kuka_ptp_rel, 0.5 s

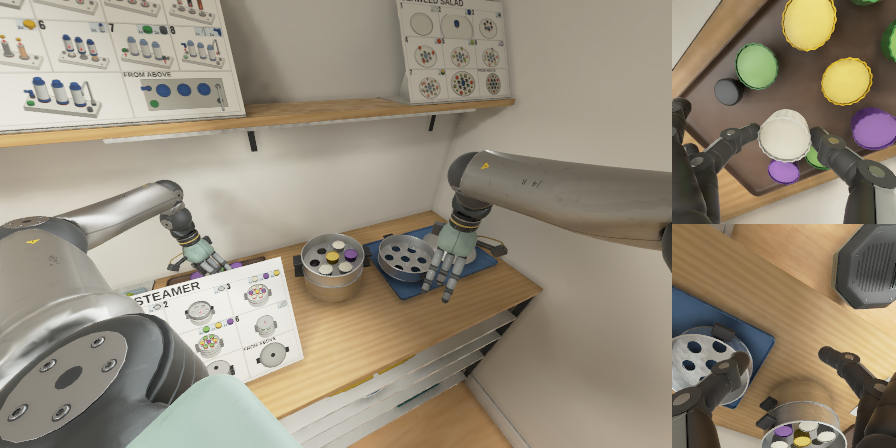R joints 118 -15 -133 55 -61 50 -18, 625 61 239, 0 0 -100, -100 -2 0, 65, tips 0 -42 145, 23 102 129, 0 40 147, -23 102 129. L joints 92 96 -104 68 -81 14 -14, 305 710 85, 4 -17 -99, -24 96 -17, 43, tips 0 32 145, 23 -87 140, 0 -29 146, -23 -89 140. Torso joints 798. Base. Head 36 35. Camera 126 56 681, 66 47 -58, 58 -81 0

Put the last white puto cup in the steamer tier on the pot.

R: PTP_REL {A1 0.03, A2 0.02, A3 0.05, A4 0.07, A5 -0.01, A6 -0.04, A7 0.03}
R: GRIP(65.4)
L: PTP_REL {A1 1.38, A2 -3.54, A3 3.97, A4 8.70, A5 0.29, A6 -2.12, A7 27.12}
L: GRIP(28.1)
